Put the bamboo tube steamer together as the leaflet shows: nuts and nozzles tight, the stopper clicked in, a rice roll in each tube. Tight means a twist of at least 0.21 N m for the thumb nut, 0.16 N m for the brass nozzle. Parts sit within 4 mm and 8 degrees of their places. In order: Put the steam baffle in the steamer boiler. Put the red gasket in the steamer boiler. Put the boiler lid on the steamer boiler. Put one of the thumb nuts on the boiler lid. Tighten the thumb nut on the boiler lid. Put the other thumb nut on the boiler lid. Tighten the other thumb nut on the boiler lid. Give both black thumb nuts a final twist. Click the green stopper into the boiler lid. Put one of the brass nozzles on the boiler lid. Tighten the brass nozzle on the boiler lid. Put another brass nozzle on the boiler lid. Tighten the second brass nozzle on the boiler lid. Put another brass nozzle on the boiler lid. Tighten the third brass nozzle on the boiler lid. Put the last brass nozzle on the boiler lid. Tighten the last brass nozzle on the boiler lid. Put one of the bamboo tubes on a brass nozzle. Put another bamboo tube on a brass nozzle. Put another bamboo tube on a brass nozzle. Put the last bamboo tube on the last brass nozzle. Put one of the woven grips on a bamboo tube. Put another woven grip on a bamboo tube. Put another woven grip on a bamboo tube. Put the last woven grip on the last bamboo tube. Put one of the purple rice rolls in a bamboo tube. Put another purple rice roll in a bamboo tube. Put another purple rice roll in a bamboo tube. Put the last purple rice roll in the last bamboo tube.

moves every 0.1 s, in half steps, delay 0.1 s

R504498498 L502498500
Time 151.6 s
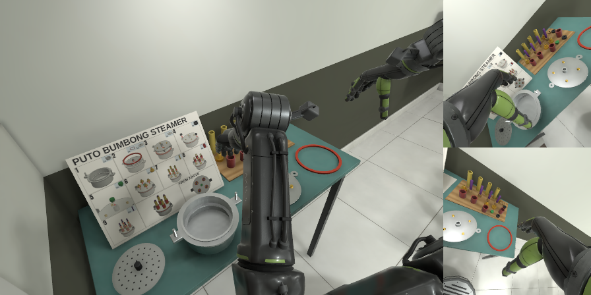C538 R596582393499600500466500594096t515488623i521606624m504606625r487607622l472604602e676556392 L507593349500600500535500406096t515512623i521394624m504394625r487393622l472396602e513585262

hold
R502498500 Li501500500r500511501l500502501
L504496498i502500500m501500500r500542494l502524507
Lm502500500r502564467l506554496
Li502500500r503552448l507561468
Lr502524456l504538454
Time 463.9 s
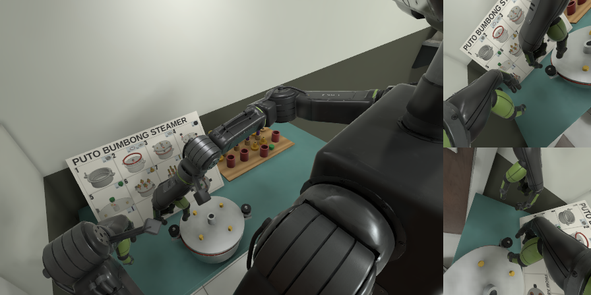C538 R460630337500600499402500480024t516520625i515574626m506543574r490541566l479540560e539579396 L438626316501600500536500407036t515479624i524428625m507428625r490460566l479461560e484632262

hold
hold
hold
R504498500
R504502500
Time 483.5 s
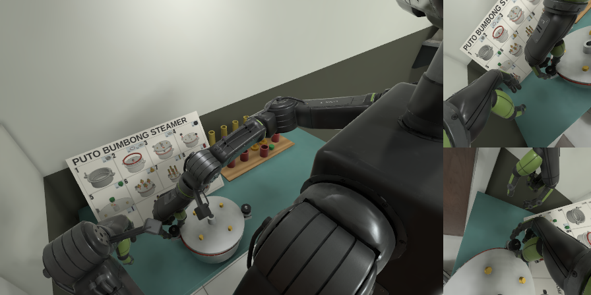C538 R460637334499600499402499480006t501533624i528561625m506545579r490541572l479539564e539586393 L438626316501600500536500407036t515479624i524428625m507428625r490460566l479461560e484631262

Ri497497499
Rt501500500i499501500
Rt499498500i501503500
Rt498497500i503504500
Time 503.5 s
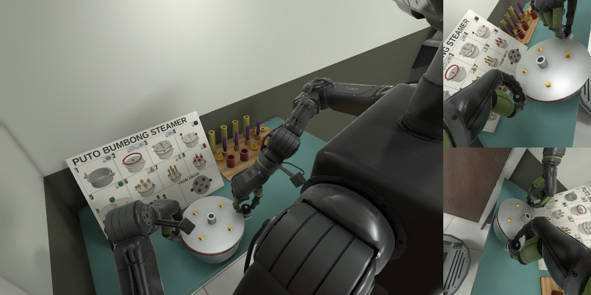C538 R510637350500600499405500468012t515528624i516566625m506544564r490543557l478542551e576585423 L459638334500600500486500401022t515471624i524435625m506434625r490457556l478458551e479625251

L504496500500510500500
Rt501507498 L504496500500510500500
hold
hold
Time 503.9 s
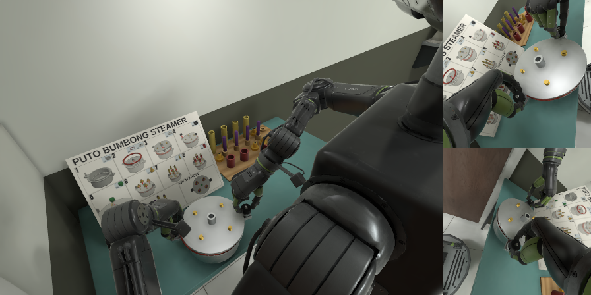C538 R510637350500600499405500468012t515528624i516566625m506544564r490543557l478542551e576585423 L459638334500600500480500402022t515471624i524435625m506434625r490457556l478458551e477624251

Lt498483495i499508498m500508497
Lt499494498i500503499m500503499
Lt500501500i500499500m500499500
Lt500503500i500497500m500497500
Lt500505500i500495500m500495500
Lt500508500i500492500m500493500r500502503l500500503
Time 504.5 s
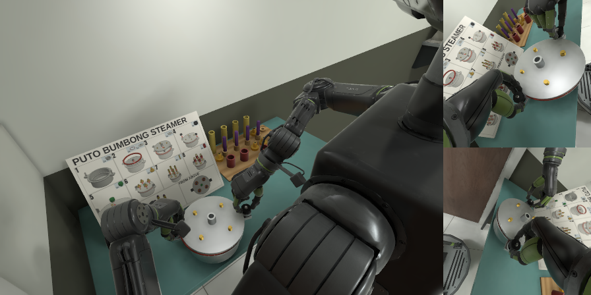C538 R510637350500600499405500468012t515528624i516567625m506544564r490543557l478542551e576585423 L459637335500600500479500402027t515474624i524433625m506431625r490457556l478458551e477624251

Lt500506500i500495500m500496500r500503504l500501503
Lr500502507l501502506
L502498498500496500500
L502498498500472500500i500500501r500501503l500500503e520512499
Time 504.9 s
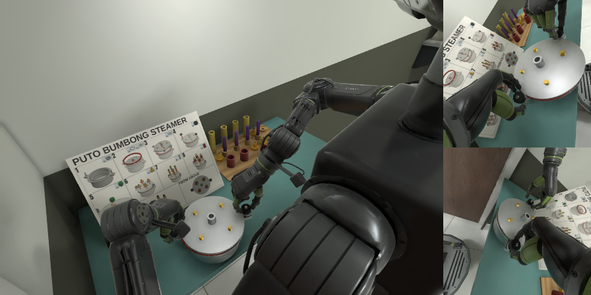C538 R510637350500600499405500468012t515528624i516566625m506544564r490543557l478542551e576585423 L459637335500600500479500402038t515480624i524427625m506426625r490460562l479460556e477624251

L502498500500446500500r500500502l500500502
L504498500500430500500r500500502
L504498500500426500500r500500502e545532512
L502498502500438502500l500501501
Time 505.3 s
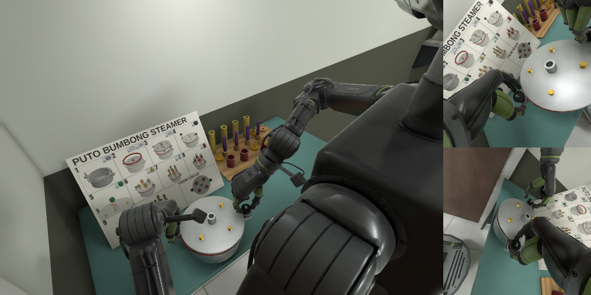C538 R510637350500600499405500468012t515528624i516566625m506544564r490543557l478542551e576585423 L459637334501600500520500402039t515480624i524427626m506426625r490460565l479460559e483628251

L502498502500454502500r500500501
L502496500500474500500
hold
hold
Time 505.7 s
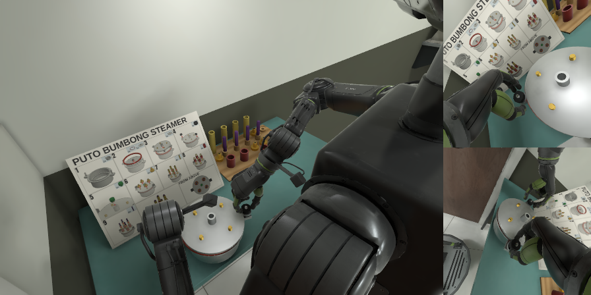C538 R510637350500600499405500468012t515528624i516567625m506544564r490543557l478542551e575585423 L459637334501600501547500412039t515480624i524427626m506426625r490460566l478461559e489632254

Lt500495501i500507500m500506500
Lt500489501i500513500m500512500
Lt500489501i500509500m500512500
Lt500496500i500503500m500501500
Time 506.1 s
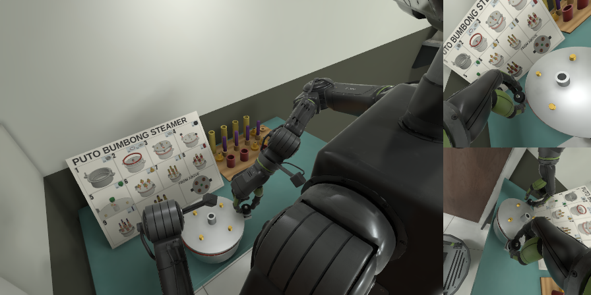C538 R510637350500600499405500468012t515528624i516567625m506544564r490543557l478542551e576585423 L459637334500600501547500412025t515474625i524434626m506432626r490460566l478461559e489632254

L504500498t501495498i499504498m500503498r500500499
Lt502485495i498509497m499507496r500500497l501499498
Lt503478491i498513495m499512494
Lt502478492i498514495m499512495r500500497l501499497
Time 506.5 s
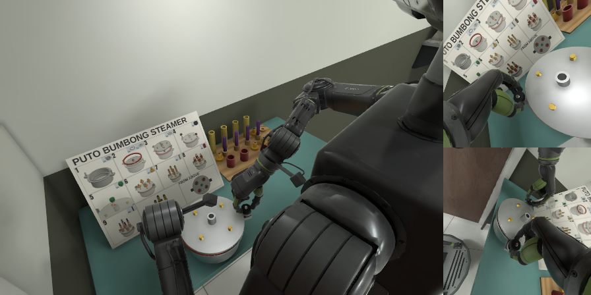C538 R510637350500600499405500468012t516528624i516567625m506544564r490543557l478542551e576585423 L459637334500600501547500411022t515471624i524435626m506433625r490460564l479461558e489632254

Lt502477492i498516495m500514495r500500497
Ll500500498
Li497515496r500500497l500500498
Ll500500498
Lr500499497l500499498
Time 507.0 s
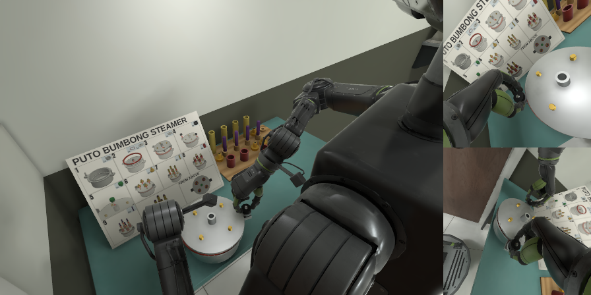C538 R510637351500600499405500468012t516528624i516567625m506544564r490543557l478542551e575585423 L459637335500600501547500412021t515471624i525436626m506434625r490460561l479460555e489632254

hold
L504498498500504500500r500499498l500499498
L504498498498508500500
L502498498498510500500
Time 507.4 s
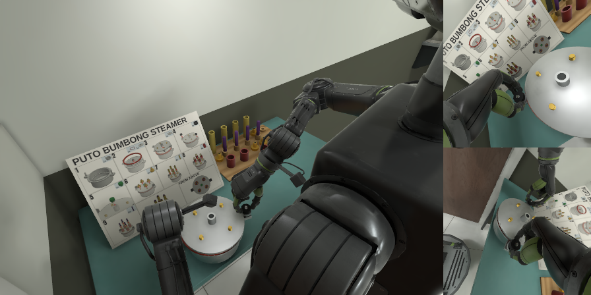C538 R510637350500600499405500468012t516528624i516567625m506545564r490543557l478542551e575585423 L459637335500600501545500411021t515471624i524436626m506434625r490459558l478459552e489632254

L502498498500510500500t501477492i498515495r500499499l500499499
L504498498500510500500
L504498498500510500500
L504498498500510500500r499499499
